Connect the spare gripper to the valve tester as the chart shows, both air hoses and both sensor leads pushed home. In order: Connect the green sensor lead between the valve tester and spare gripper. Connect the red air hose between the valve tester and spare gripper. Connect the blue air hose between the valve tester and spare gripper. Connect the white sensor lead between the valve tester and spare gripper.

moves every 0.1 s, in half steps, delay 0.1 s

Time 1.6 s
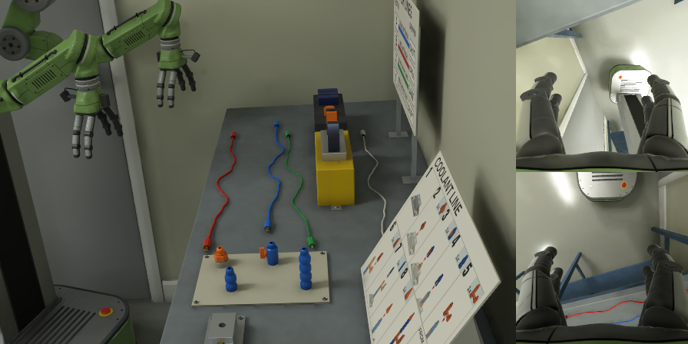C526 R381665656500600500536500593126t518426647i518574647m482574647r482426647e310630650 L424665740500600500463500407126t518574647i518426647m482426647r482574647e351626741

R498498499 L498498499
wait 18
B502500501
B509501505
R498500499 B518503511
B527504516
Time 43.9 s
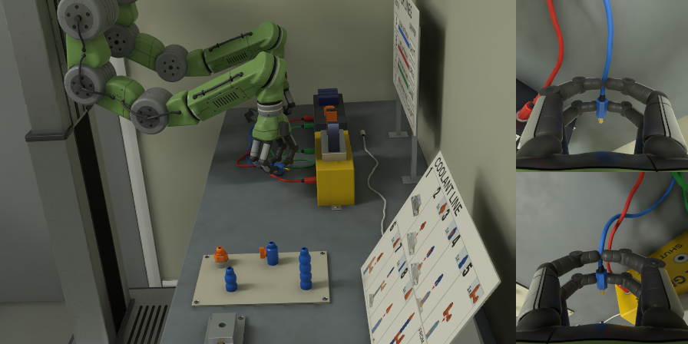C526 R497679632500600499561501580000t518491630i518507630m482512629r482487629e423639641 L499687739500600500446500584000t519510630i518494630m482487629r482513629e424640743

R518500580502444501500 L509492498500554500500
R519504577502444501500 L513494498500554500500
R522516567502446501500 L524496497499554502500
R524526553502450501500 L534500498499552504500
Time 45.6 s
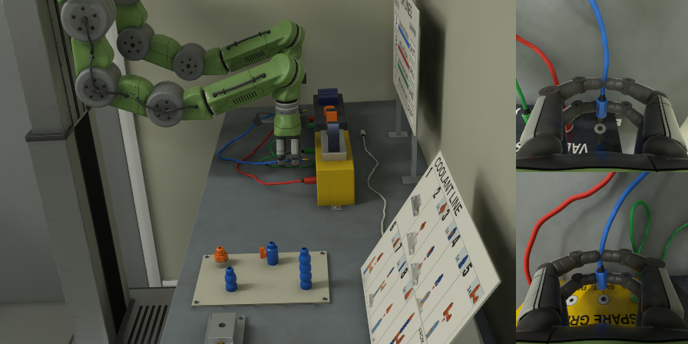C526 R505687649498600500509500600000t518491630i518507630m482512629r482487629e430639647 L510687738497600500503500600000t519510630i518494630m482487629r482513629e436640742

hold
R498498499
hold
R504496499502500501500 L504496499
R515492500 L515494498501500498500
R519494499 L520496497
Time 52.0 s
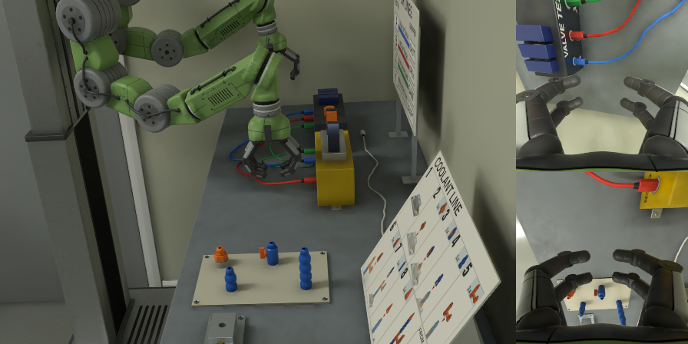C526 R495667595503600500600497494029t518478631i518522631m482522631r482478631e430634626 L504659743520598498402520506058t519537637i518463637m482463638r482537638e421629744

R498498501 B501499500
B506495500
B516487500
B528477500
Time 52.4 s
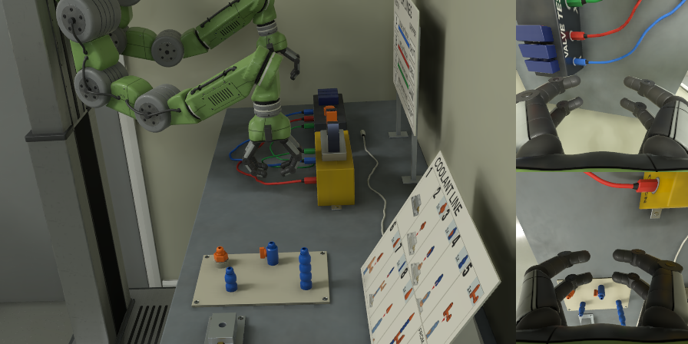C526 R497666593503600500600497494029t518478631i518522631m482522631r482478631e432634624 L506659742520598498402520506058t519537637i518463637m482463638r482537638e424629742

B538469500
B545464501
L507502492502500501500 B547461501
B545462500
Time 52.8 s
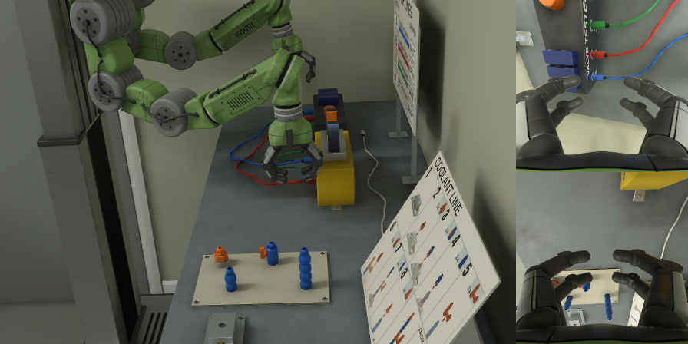C526 R513667579503600500600497494029t518478631i518522631m482522631r482478631e449634609 L521659728520598498402520506058t519537637i518463637m482463638r482537638e440629726

B540467500
B533474500
B522482500
B510492500
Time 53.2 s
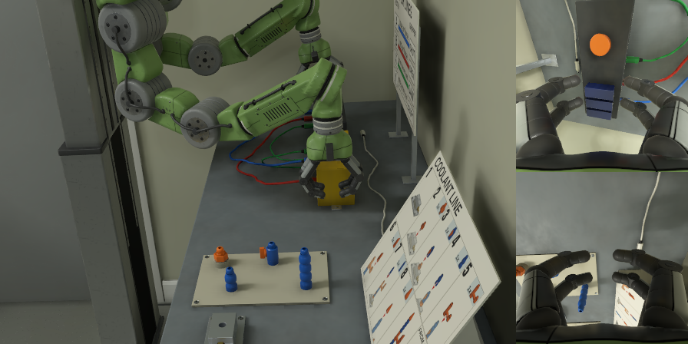C526 R528667565503600501600497494029t518478631i518522631m482522631r482478631e462633597 L537659713520598499402520506058t519537637i518463637m482463638r482537638e453629714

hold
hold
hold
hold
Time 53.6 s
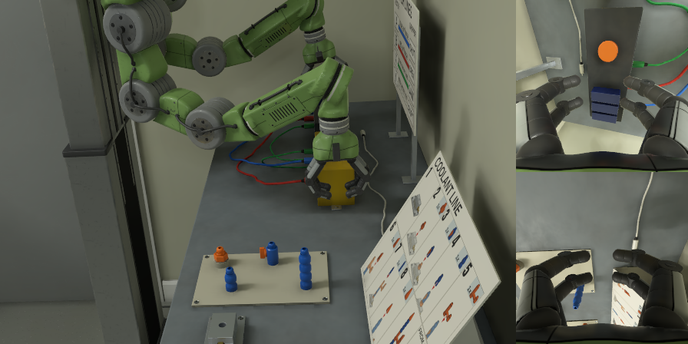C526 R528666565503600500600497494029t518478631i518522631m482522631r482478631e463634596 L537659714520598499402520506058t519537637i518463637m482463638r482537638e454629714

hold
hold
hold
hold
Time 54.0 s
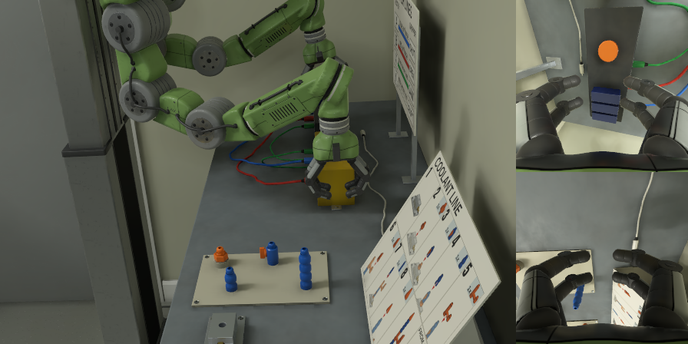C526 R529667564503600500600497494029t518478631i518522631m482522631r482478631e463634596 L538660713520598499402520506058t519537637i518463637m482463638r482537638e454629714

L494498505
hold
R508498500 L511500499499500502500
R529500500 L536500498501500504500
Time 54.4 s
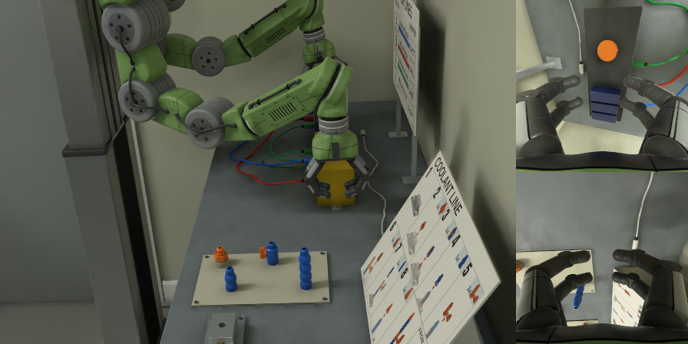C526 R529667565503600500600497494029t518478631i518522631m482522631r482478631e464634596 L538659713520598499402520506058t519537637i518463637m482463638r482537638e455628714

R550500500499500502500e542482492 L561500497500500506500
R564500502e553472491 L578500496500500508500
R570500502e557470490 L586502498501500511500
R570506502500500500500 L586510498501500511500
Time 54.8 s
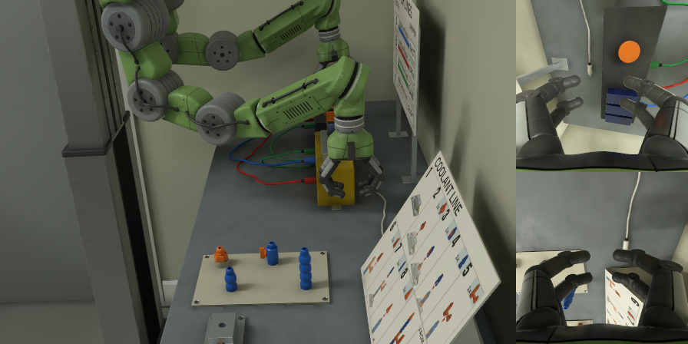C526 R542668565501600500600499494029t518478631i518522631m482522631r482478631e474629594 L553660712512599499401512506058t519537637i518463637m482463638r482537638e472622713

R560518501 L574522497501500511500
R544540500498500499500 L555544498500500513500
R525558501498498499500 L536566498501500511500
R510568501 L521580500500500506500
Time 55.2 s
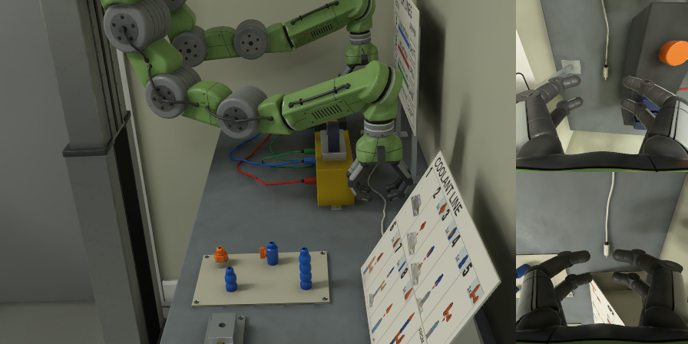C526 R552675565499600500600501494029t518478631i518522631m482522631r482478631e482628593 L566669712502600500400502506058t519537637i518463637m482463638r482537638e488618713

R502568501501500498500 L509584498501500504500
R498564501 L502582501
R496552501 L500570500
R496538501 L498552499
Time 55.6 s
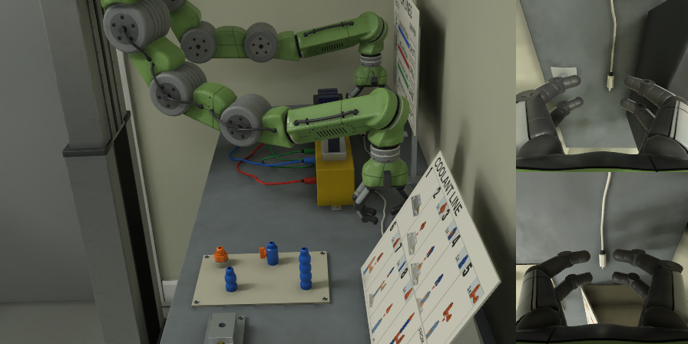C526 R553689565499600500600501494029t518478631i518522631m482522631r482478631e481633593 L568686712499600500400499506058t519537637i518463637m482463638r482537638e491623713

R498522501 L498532499
R498512501 L498518501
R498506501 L498508501
R498502499
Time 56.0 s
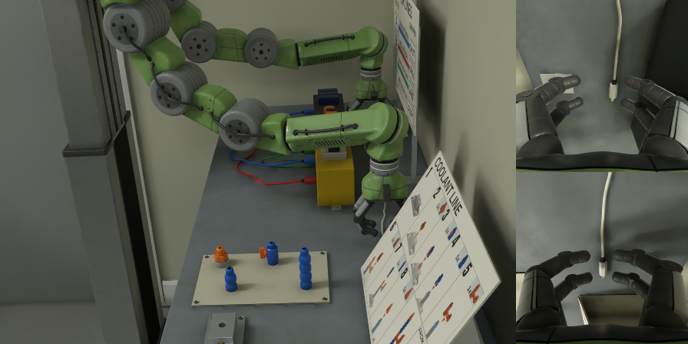C526 R553693565500600500600500494029t518478631i518522631m482522631r482478631e481635593 L568691712500600500400500506058t519537637i518463637m482463638r482537638e490625713

hold
hold
hold
R498502499 L494514498
R498506499 L491530495
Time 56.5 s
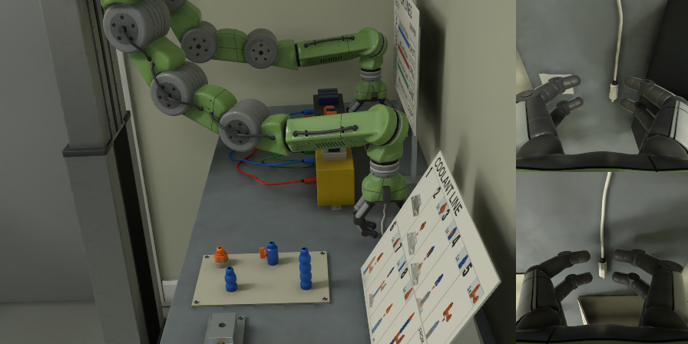C526 R553693564500600500600500494029t518478631i518522631m482522631r482478631e481635593 L567693711500600500400500506058t519537637i518463637m482463638r482537638e490626713

R499510498 L491534495
R497512497500498500500 L497526497
R496512499 L498518499
R498512499 L498510501t500498497i500503496m500502496r500498496
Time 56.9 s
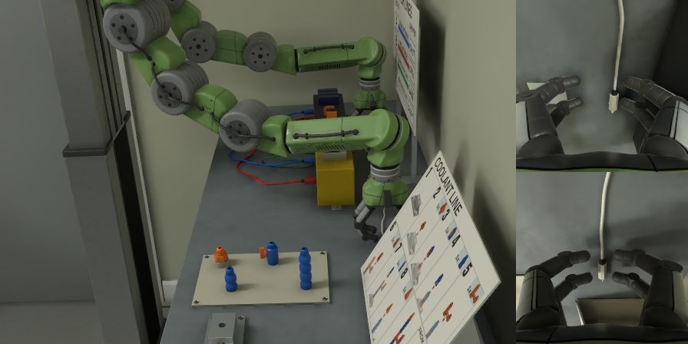C526 R553696564500600500600500495029t518478631i518522631m482522631r482478631e481635593 L567698711500600500400500506058t519537637i518463637m482464638r482537638e490628712

R498510501 L498506501t500497499i500504499m500503499r500497499
R498510501 L499508502t500491497i500513497m500513497r500487497
R498508501 L502508501t500485495i500522494m500522494r500478494
R499506502 L500510500t500481492i500527489m500527489r500473489
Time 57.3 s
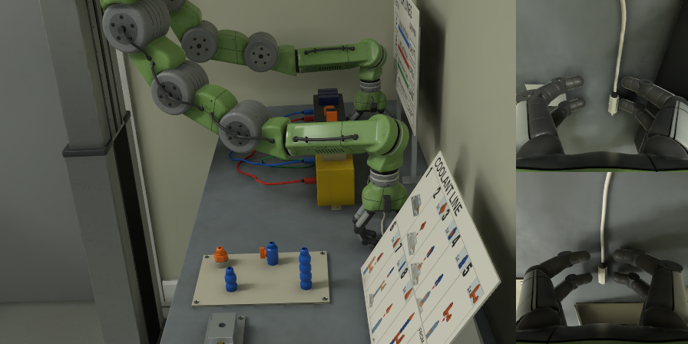C526 R553699564500600500600500495029t518478631i518522631m482522631r482478631e481635592 L568699711500600500400500506030t519525632i518479632m482479633r482521633e491628712

R500506500 Li500521488m500521488r500479488
R498504501 Lt500493496i500510490m500510490r500489490
R496504501 L498498501t500500499i500499497m500502495r500497495
R496502501 L496500501t500507502i500487505m500493502r500506501
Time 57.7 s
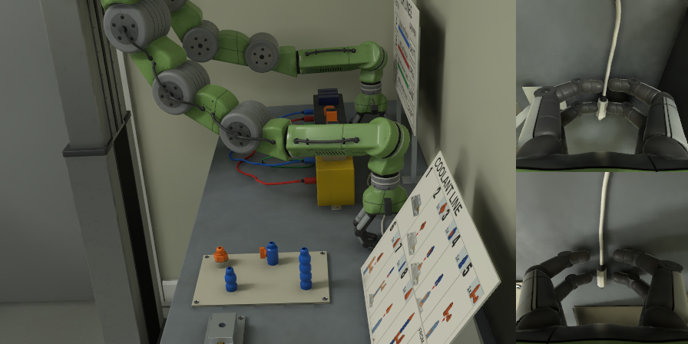C526 R553700564500600500600500495029t518478631i518522631m482522631r482478631e481636593 L568700711500600500400500506006t519515627i518493622m482487625r482513626e491628712

Lt500511503i500481508m500487505r500513504
R498500501 Lt500510503i500483507m500486506r500514505
Rt500503500i500497500m500497500r500503500 L498498501t500494502i500500504m500499504r500501504
Rt500505500i500495500m500495500r500505500 Lt500490501i500503501m500503501r500497501
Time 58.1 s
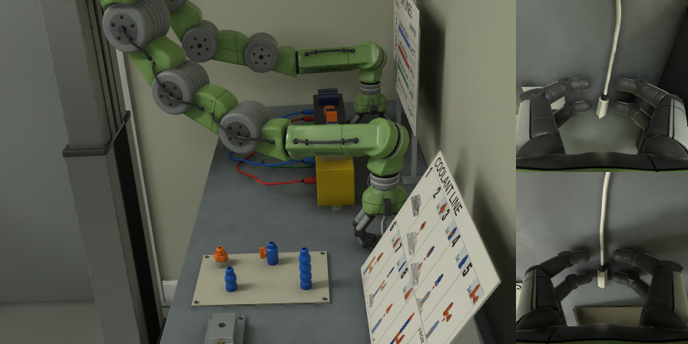C526 R553700564500600500600500495026t518479631i518521631m482521631r482479631e481636592 L568700711500600500400500506027t519521631i518478631m482477631r482523631e491628712

Rt500505500
Rt500504500i500495500m500495500r500505500 Lt500495500i500505500m500505500r500495500
Ri500495500m500495500r500505500 Lt500499500i500505500m500505500r500495500
Rt500502500i500495500m500495500r500505500
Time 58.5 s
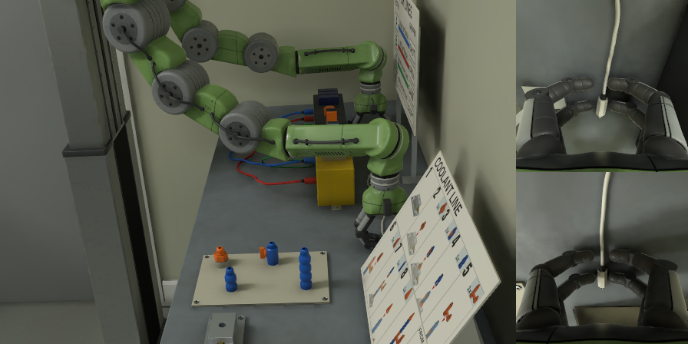C526 R553700564500600500600500495016t518484630i518516631m482516630r482484630e481636592 L567700711500600500400500506014t519514630i518483630m482482630r482518630e491628712

Rt500503500i500495500m500495500r500505500 Lt500499500i500505500m500505500r500495500
Rt500503500i500495500m500498500r500505500 Lt500498500i500505500m500505500r500495500
Rt500504500i500495500m500501500r500499500
Rt500504500i500495500m500501500r500499500 Lt500497500i500505500m500499500r500501500
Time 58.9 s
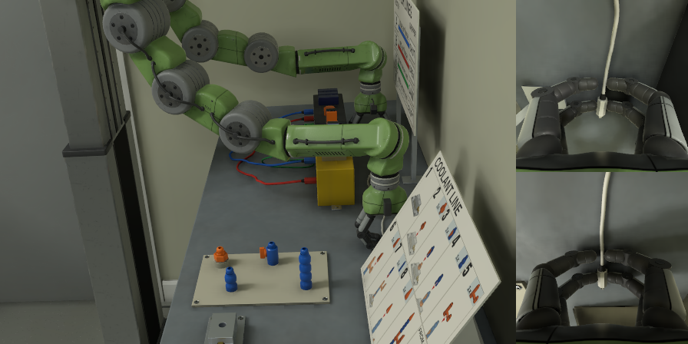C526 R553700564500600500600500495006t518487631i518510631m482514631r482487631e481636592 L567700711500600500400500506007t519512630i518489630m482486631r482514631e491628712

Rt500504500i500495500 Lt500497500i500505500m500499500r500501500
Rt500504500i500495500 Lt500496500
Rt500504500i500495500 Lt500496500i500505500
Rt500504500i500495500 Li500505500
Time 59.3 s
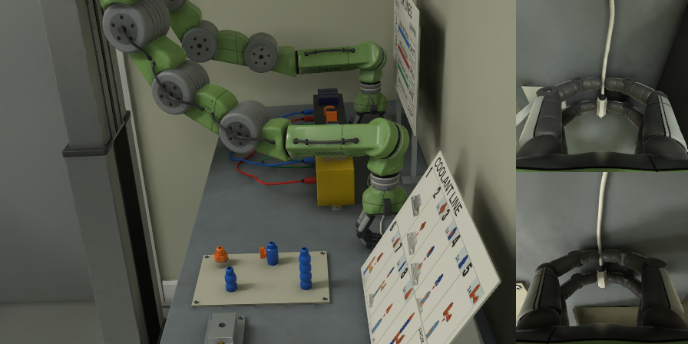C526 R553700564500600500600500495000t518490631i518507631m482515631r482486631e481636592 L568700711500600500400500506001t519509631i518492631m482485630r482515630e491628712

Rt500502500i500499500 Lt500496500
Rt500505496i500490494m500491496r500509496 Lt500498498i500504497m500504498r500496498
Rt500511492i500482487m500482490r500518490 Lt500492494i500513491m500513493r500487493
Rt500515488i500476481m500477484r500523484 Lt500487490i500521484m500521487r500480487
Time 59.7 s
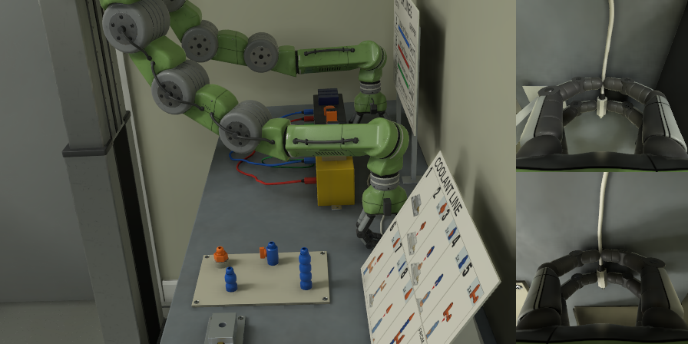C526 R553700564500600500600500495000t518491631i518505631m482512630r482488630e481636592 L567700711500600500400500506000t519508630i518493630m482487629r482512629e491628712

Rm500478485r500522485 L498502501501500498500t500485489i500523483m500522486r500478486
Ri500478483m500479486 L498500501i500522484
Lm500520487r500480487
Rm500480487
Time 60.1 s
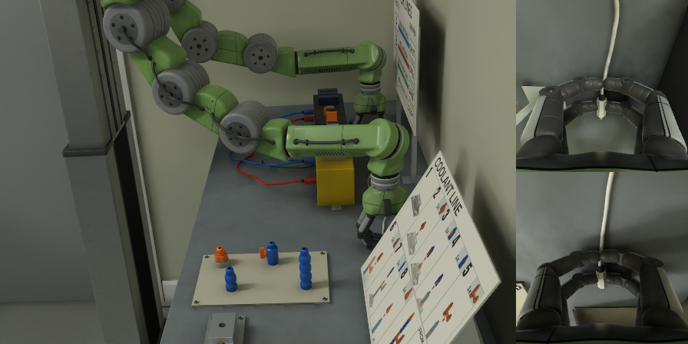C526 R553700564500600500600500495000t518492630i518505630m482511629r482488629e481636592 L568700711501600500400501506000t519508630i518494630m482488629r482512629e490629712

hold
R498494501 L498496501
R498472499 L497472503e504500501
R497444495 L498444506
R494416492499500498500 L495418509
R489402495499500498500 L489402509499500498500
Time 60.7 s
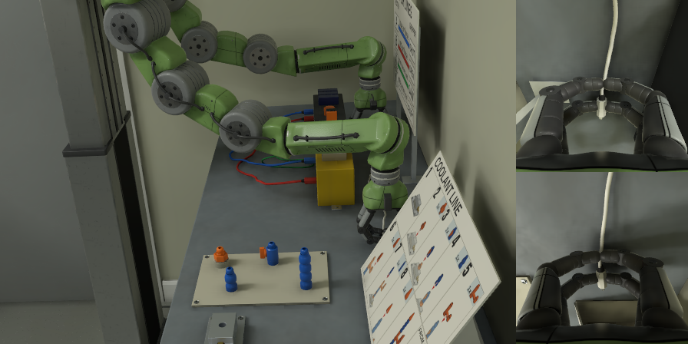C526 R553690563501600500600499495000t518492630i518505630m482511629r482488629e481634592 L567691712501600500400501506000t519508630i518494630m482488629r482512629e489627713

R484396497500500494500 L484394506498500493500
R481394501498500491500 L480394504499500489500
R481394501498500485500 L478396504500500485500
R487394502500500479500 L476396503499502481500
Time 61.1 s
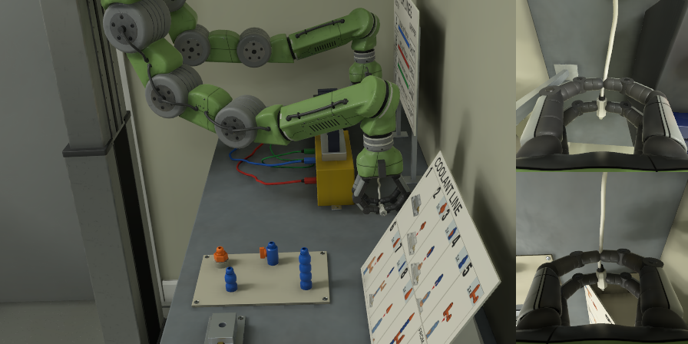C526 R551671562507600499600493496000t518492630i518505630m482511629r482488629e477631592 L565672713508600500400508506000t519508630i518494630m482488629r482512629e483623713

R493396502500498473500 L476396503500502473500
R499398502496496470500 L476396503499504468500
R496402501497496468500 L472400502500504466500
R485408502498496466500 L465408504500506466500
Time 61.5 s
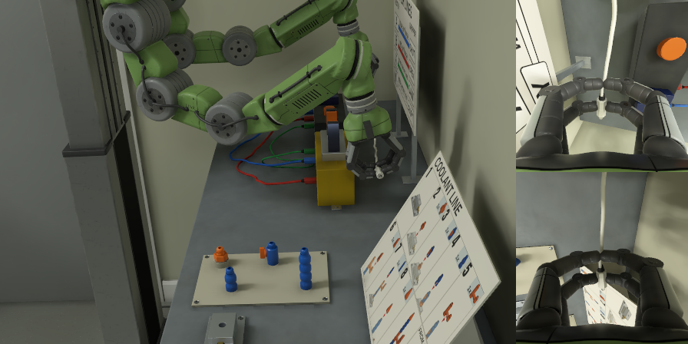C526 R550647562530595498595470498000t518492630i518505630m482511629r482488629e473630592 L560648713531595499405531508000t519507630i518494630m482488629r482512629e471623714

R468426501496494472500 L457426504500506473500e449516502
R460446503497494480500 L455446503500506479500e456516501
R470470504499496489500 L470470504e475508501
Le492500500
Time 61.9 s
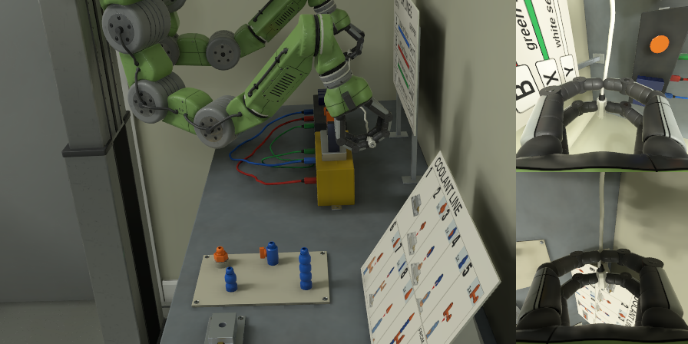C526 R544635563546589497589454502000t518492630i518505630m482511629r482488629e467632592 L552635713546589497412546512000t519507630i518494630m482488629r482512629e462626714

hold
L502502501
hold
hold
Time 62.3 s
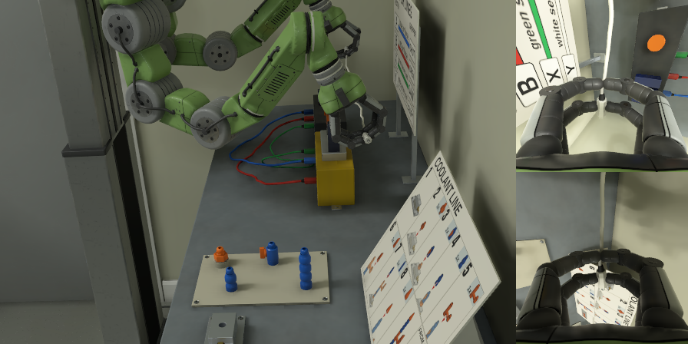C526 R545636563545589497589455502000t518492630i518505630m482511629r482488629e467632592 L553636713545589497412545512000t519507630i518494630m482488629r482512629e462625714

R494496500 L494496500
R494496500 L494496500
L496498501
R498500499
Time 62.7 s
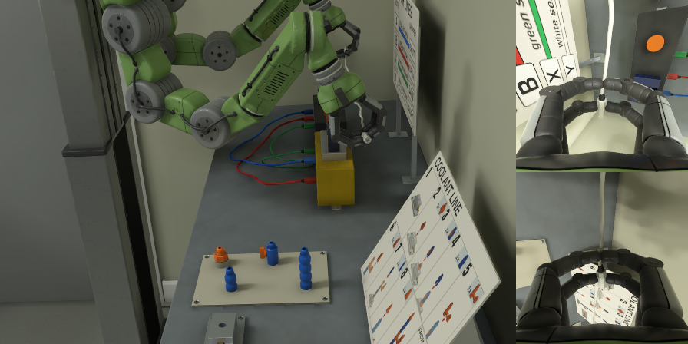C526 R544635563545589497589455502000t518492630i518505630m482511629r482488629e466632592 L552635713545589497412545512000t519507629i518494630m482488629r482512629e462625714

hold
hold
hold
hold
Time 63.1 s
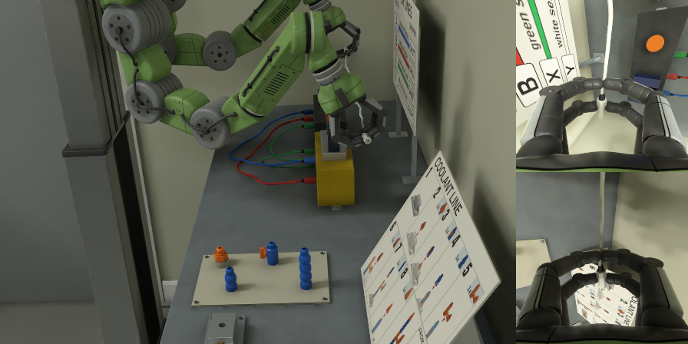C526 R544635562545589497589455502000t518492630i518505630m482511629r482488629e466632592 L552635713545589497412545512000t519507629i518494630m482488629r482512629e462625714

B497501500
B487506500
B473513500
B461519500
B451523500
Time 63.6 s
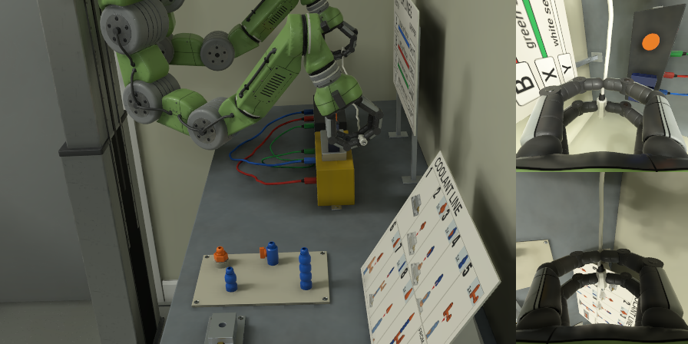C526 R536637566545589498589455502000t518492630i518505630m482511629r482488629e457632597 L545636717545589498411545512000t519507629i518494630m482488629r482512629e452625719

B446525500
B445526500
B450524500
B459520500
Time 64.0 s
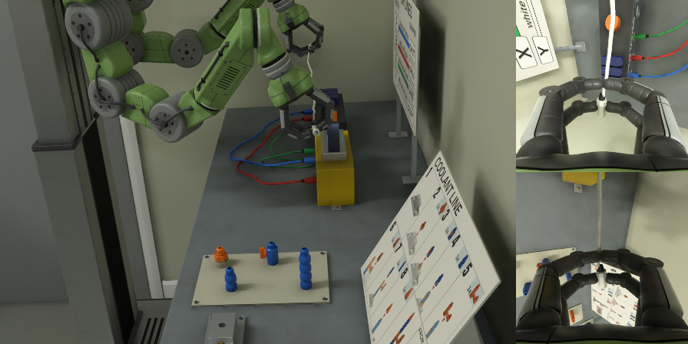C526 R512634580546589497589454502000t518492630i518505630m482511629r482488629e436632609 L520635731546589497412546511000t519507629i518494630m482488629r482512629e431625731

B470514500
B484507500
hold
hold
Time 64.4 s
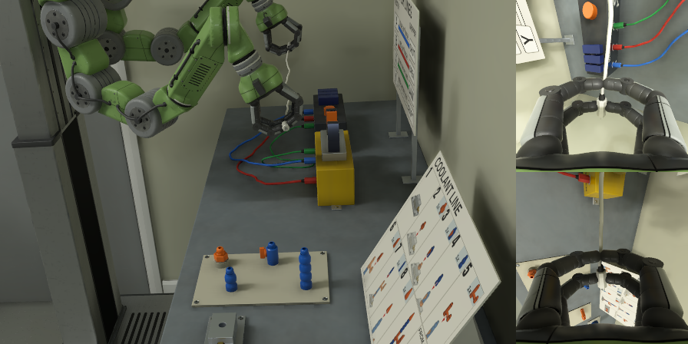C526 R504634584546589497589454502000t518492630i518505630m482511629r482488629e428632613 L512635735546589497412546511000t519507629i518494630m482488629r482512629e423625735

hold
hold
hold
hold
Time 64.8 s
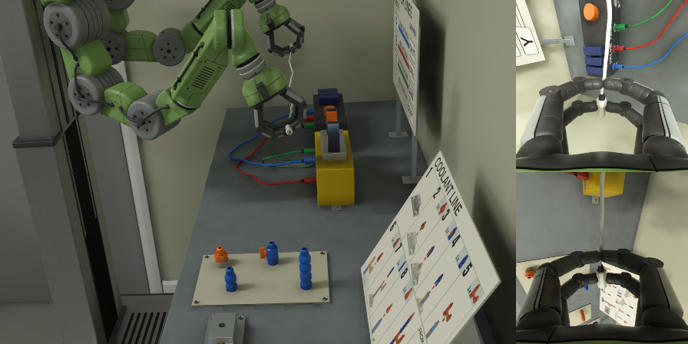C526 R506636583545589497589455502000t518492630i518505630m482511629r482488629e428632613 L514636734545589498412545512000t519507629i518494630m482488629r482512629e423625735

hold
Lt499486491
hold
Lm500521487
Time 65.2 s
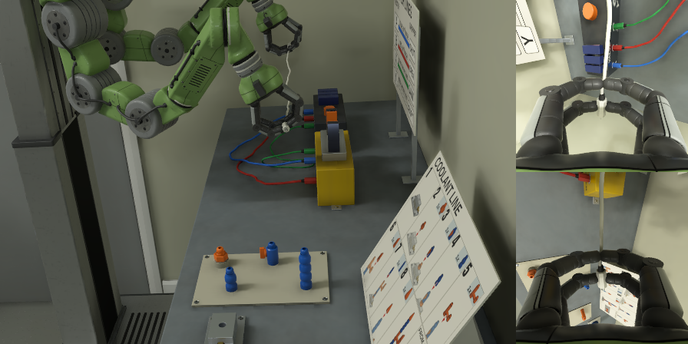C526 R505635583545589497589455502000t518492630i518505630m482511629r482488629e428632613 L513635734545589497412545512000t518507630i518494630m482488629r482512629e423625735

hold
hold
R487512523496486505500 L483512487503514505500
R477530548494470513500 L474530469507530512500
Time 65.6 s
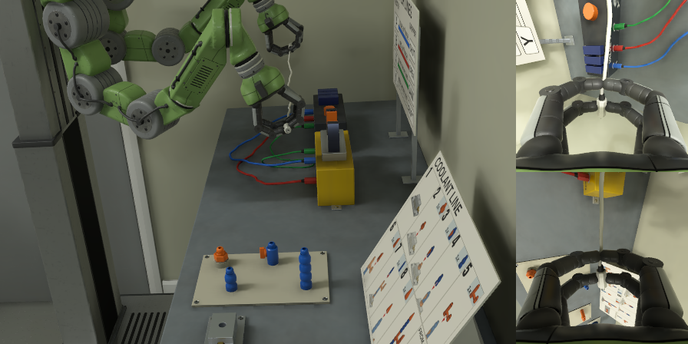C526 R505636585544590498590456505000t518492630i518505630m482511629r482488629e427632613 L513636733544590496411544515000t518507630i518494630m482488629r482512629e422625735

R472544565490458518500 L468546455512542516500e497512489
R473548571488452519500e485500521 L465550450515548519500e498514487
R471552575485450521500 L464552447516552517500
R471556575486448519500 L466554446516552517500t500486490r500480487
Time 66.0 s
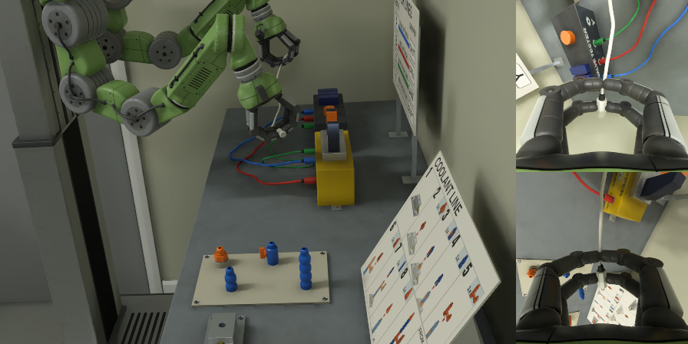C526 R500645597533594503588468534000t518492630i518504630m482511629r482488629e422634621 L506645724533594494416532543000t518507630i518494630m482488629r482512629e421628732

R475556576487448517500 L468554447516552515500
R480554573487448517500 L474554446514552515500
R488556574489448516500 L481556446512552514500
R498554570490448514500 L491554447511552514500
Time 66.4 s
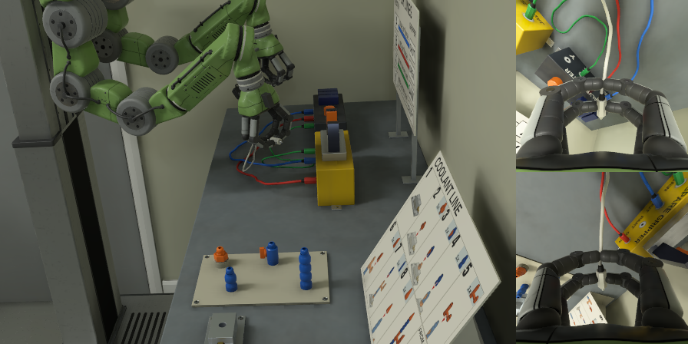C526 R495657612520598502572483567000t518492630i518504629m482511629r482488629e418635628 L500657713520598495436517575000t518507630i518494630m482488629r482512629e421631728

R507556569494446515500i500479484 L498556449511554514500
R514556567495446517500 L505556449508554515500
R519558564495448517500 L512558452506554514500
R524560559495450515500 L518560453506552514500
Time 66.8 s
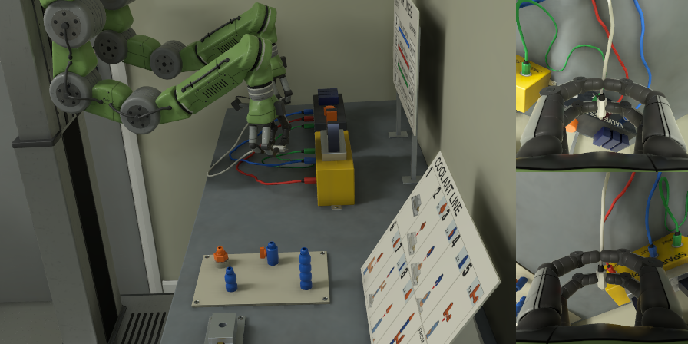C526 R497671628506600502538496592000t518492630i518504629m482511629r482488629e421636633 L501671701506600497473504596000t518508630i518494630m482488629r482512629e427633724

R528564546497456512500t501515490e524502511 L523564465505544512500i500522484r500479487e545520476
R528562531498466508500 L526562476504536507500
R521554515498478506500 L520554489501524504500
R513538504499490502500t500515489i500478484m500479487r500522486 L511540497499514502500
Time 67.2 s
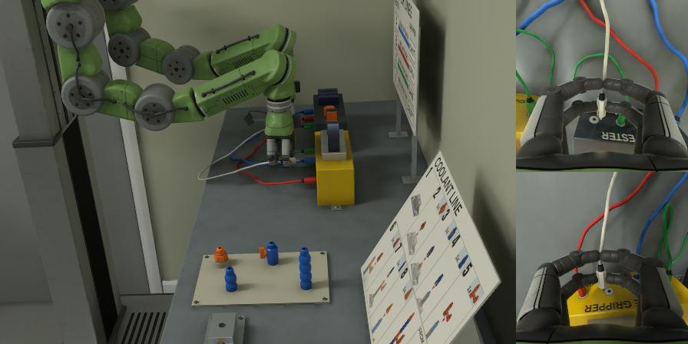C526 R502683635498600500515500599000t519492631i518505630m482511629r482488630e428636636 L505683695498600500498500600000t518508631i518495630m482488629r482511629e436636719

R509522498 L508524502500506500500
R507506498501500498500 L508506500
hold
R500498500
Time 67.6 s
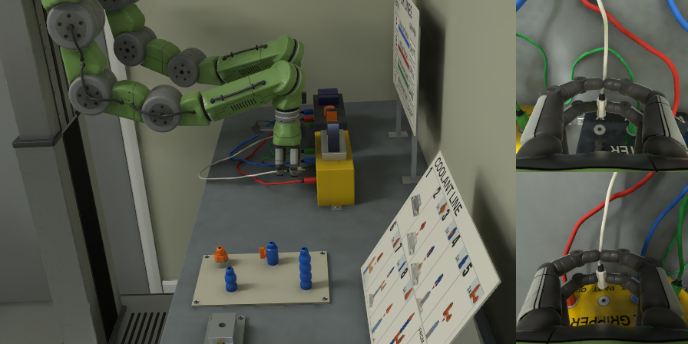C526 R504687635497600500512500599000t518492631i518504630m482511629r482488630e430637636 L508687695497600500502500600000t518508631i518495630m482488629r482511629e437637719

Ri500478483
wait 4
R500498500 L499498502
hold
hold
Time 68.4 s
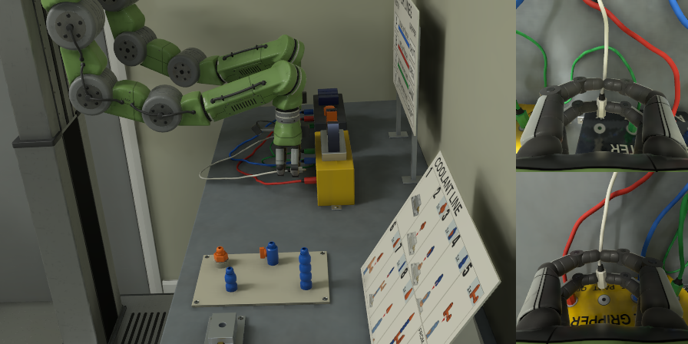C526 R505687635497600500512500599000t518492631i518504630m482511629r482488630e430637636 L508687695497600500502500600000t518508631i518495630m482488629r482511629e437637719

hold
R498498501
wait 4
R506496500 L506496500
R513494498 L515494498500502500500
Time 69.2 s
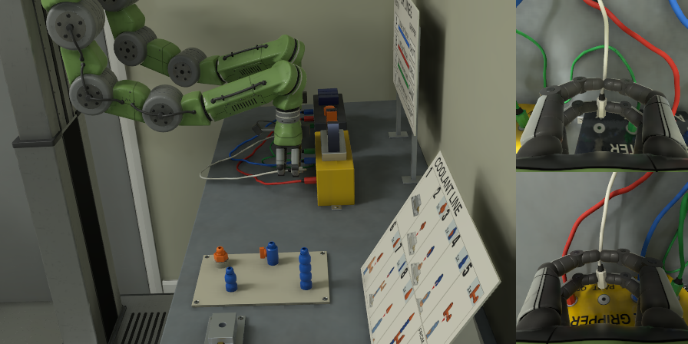C526 R506687635497600500512500599000t518492631i518504630m482511629r482488630e431637636 L509687695497600500502500600000t518508631i518495630m482488629r482511629e438637719

R518492497501498498500 L518494497499504498500
R517494499 L517494499
R515498500 L513498500
R508504500 L508502500
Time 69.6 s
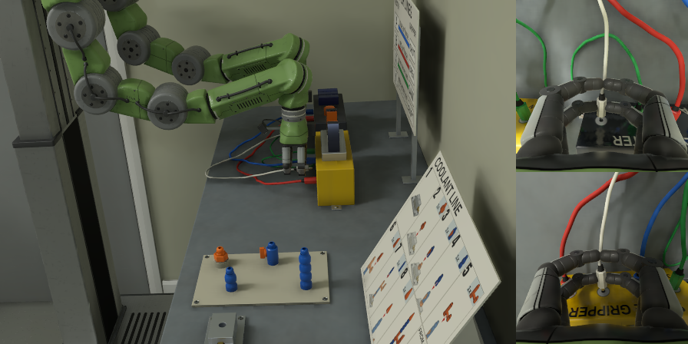C526 R510687635498600501511500599000t518492631i518504630m482511629r482488630e434635635 L513687694498600500504500600000t518508631i518495630m482488629r482511629e441635718

R506506500 L506508502
R506504500 L506506500
R506502500 L506504500
R506500500 L506502500
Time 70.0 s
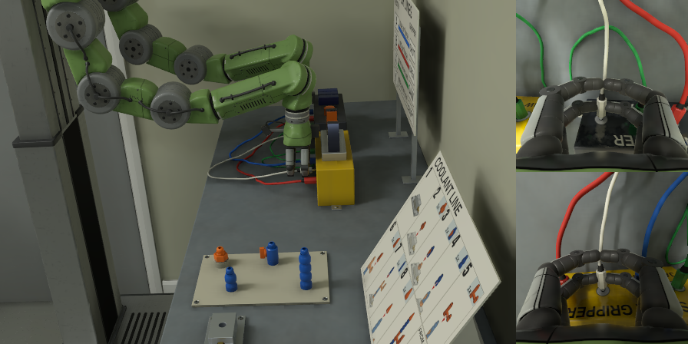C526 R511688635498600501511500599000t518492631i518504630m482511629r482487630e436635635 L514688694498600500504500600000t518508631i518495630m482488629r482511629e442635718

R508498500 L510498501
R515496500 L515496500
R521498500 L519496499
R523498499 L523496499
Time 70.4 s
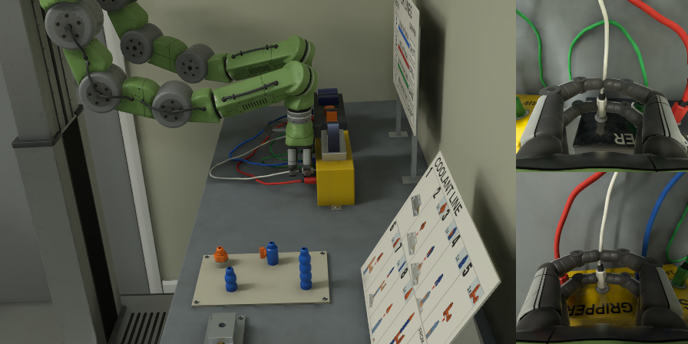C526 R513688635498600501511500599000t518492631i518504630m482511629r482487630e438634635 L516688694498600500504500600000t518508631i518495630m482488629r482511629e444634718

R521498498 L521498498
R515498498 L517498499500500500500
R502498499r500523485 L502498501
R494498500 L494498500
